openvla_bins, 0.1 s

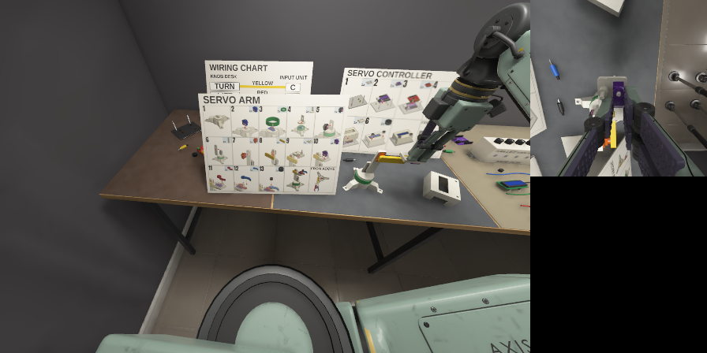R 397 -62 462, -1 67 74, -12 74 -67, 11. Base. Camera 480, 0 -67 -75

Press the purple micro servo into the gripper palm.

128 128 128 129 128 128 49 128 128 128
